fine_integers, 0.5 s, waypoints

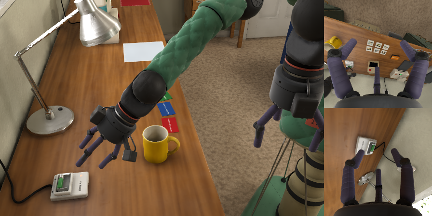R 755 -462 152, 55 -40 -74, 83 31 45, 70. L 576 -70 306, 0 0 -100, 0 100 0, 102. Camera 1062 11 704, -63 -49 -60, -61 79 -1
75494,-46197,15239,15090,18660,513,7038,57592,-6963,30554,12,-31394,-33,10200

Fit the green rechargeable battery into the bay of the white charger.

75683,-46248,15181,15109,18662,496,7040,57584,-6942,30563,14,-31405,-16,10200
